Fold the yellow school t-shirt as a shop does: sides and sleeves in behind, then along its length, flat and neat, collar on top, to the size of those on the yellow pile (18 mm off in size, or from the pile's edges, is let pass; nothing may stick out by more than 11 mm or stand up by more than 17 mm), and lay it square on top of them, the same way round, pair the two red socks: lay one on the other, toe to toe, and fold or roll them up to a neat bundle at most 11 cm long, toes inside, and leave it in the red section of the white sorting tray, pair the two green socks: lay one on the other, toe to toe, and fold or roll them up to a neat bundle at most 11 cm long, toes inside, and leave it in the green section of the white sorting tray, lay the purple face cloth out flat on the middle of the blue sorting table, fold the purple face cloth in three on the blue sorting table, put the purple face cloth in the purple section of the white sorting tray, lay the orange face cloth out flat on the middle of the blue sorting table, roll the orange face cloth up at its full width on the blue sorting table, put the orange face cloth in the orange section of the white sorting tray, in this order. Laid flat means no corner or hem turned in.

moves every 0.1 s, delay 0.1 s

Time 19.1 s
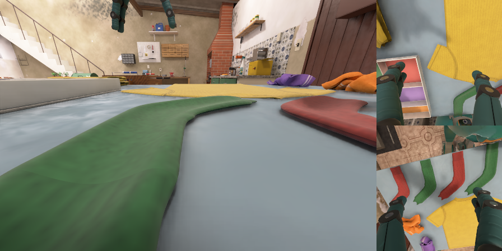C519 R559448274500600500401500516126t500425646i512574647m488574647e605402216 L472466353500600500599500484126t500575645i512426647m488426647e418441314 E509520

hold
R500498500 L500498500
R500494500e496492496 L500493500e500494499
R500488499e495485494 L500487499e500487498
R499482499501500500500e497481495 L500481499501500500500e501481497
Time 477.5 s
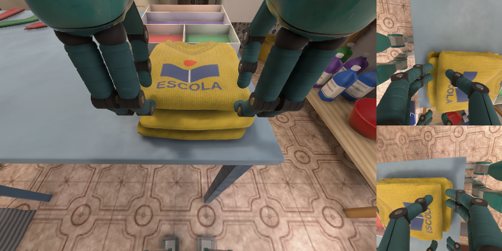C554 R520529285500599517499517401024t500479645i512520647m488520646e584435285 L484529286501599516501484599024t500521645i512480647m488480646e428423285 E500554

R500506501 L499506501
R499506501 L500506501
R499506500 L500506501499500501500
R499506500499500499500 L499507501
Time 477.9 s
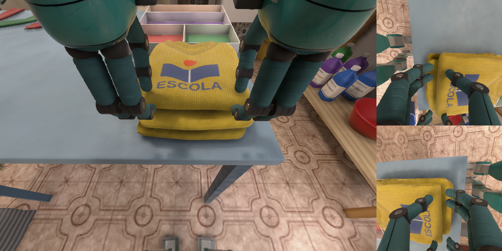C554 R519532286500599516499516401024t500479645i512520647m488520646e583437286 L484531286501599516502484599024t500521645i512480647m488480646e428425286 E500554

R499505501 L499507501
R500504501 L500506501
R500503500 L500504500
R500502499 L500503500
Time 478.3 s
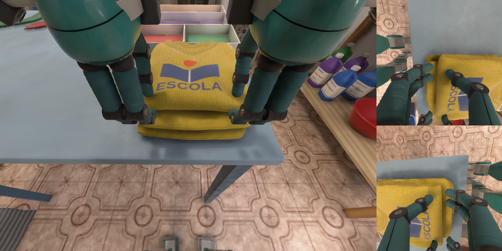C554 R519534286501599515499515401024t500479645i512520647m488520646e582438287 L484534287500599515502485599024t500521645i512480647m488480646e429427287 E500554

hold
hold
hold
R500501500
L499501500t500501500
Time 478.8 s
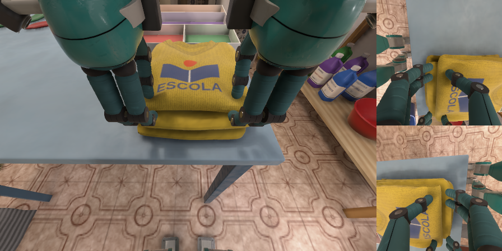C554 R519534286501599515499515401024t500479645i512520647m488520646e582439287 L484535287500599515502485599024t500521645i512480647m488480646e429427287 E500554

R500502500
L500502500
R500502500
L500502500
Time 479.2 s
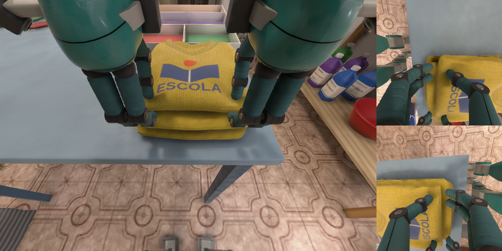C554 R519535286501599515499515401024t500479645i512520647m488520646e582439287 L484535287500599515502485599024t500521645i512480647m488480646e429427287 E500554

R500502501 Lt500500501
L500502501
R500501500
R500501500 L500501500
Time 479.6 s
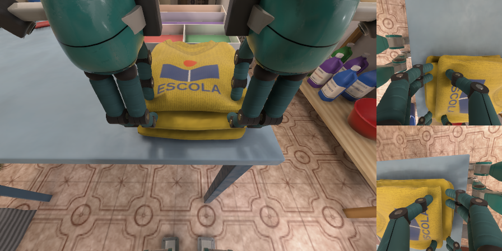C554 R519535286501599515499515401024t500479645i512520647m488520646e582439287 L484536287500599515502485599023t500521646i512480647m488480646e429428287 E500554

hold
Lt500501500
Rt500500501
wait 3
R500501501t500503499i500498500m500499500 L500501501t500498500i500502500m500501500
R500501502t500506498i500496499m500496499 L500501502t500494498i500504499m500504499
R500501502t500502500i500499500m500499500 L500501503t500499500i500501500m500501500
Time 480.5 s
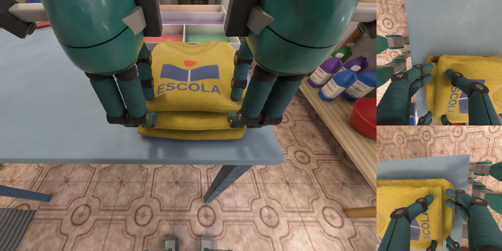C554 R519536286501599515499515401020t500481645i512518646m488519646e582440287 L484536287500599516502484599021t500519645i512482647m488481646e429428287 E500554

R500500502t500504499i500498499m500498499 L500501503t500496499i500503499m500503499
R500500502t500502501i500498501m500498501 L500501502t500499501i500503501m500502501
R500500502t500501500i500499500m500499500 L500500502t500497501i500504501m500504501
R500501503t500504498i500497499m500497499 L500500502t500497501i500504501m500504501
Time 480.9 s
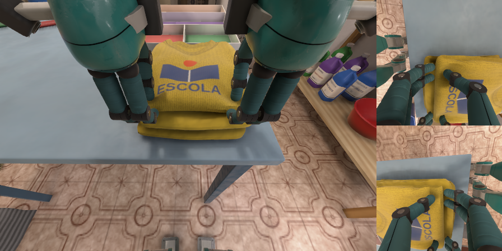C554 R519535287501599515499515401016t500484645i512517647m488516646e582440287 L484536288500599516502484599015t500516645i512485647m488484647e429428287 E500554

R500501503t500505500i500495500m500496500 L500501503t500496501i500505500m500505500
R500501503t500503501 L500501503t500499500i500503499m500502499
R500501503t500502501m500497501 L500501502t500496498i500505498m500505498
R500501503t500504500i500495500m500496500 L500501502t500493497i500508497m500507497
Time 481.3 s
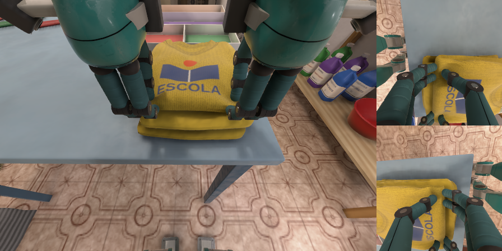C554 R519536288501599515499515401009t500488645i512513647m488514646e582440287 L484536289500599516502484599008t500513645i512488647m488487647e428428287 E500554

Rt500504500i500495500m500495500 L500501503m500507498
Ri500494500m500494500
Rt500499500i500493499m500494499
R500502501i500492499m500493499
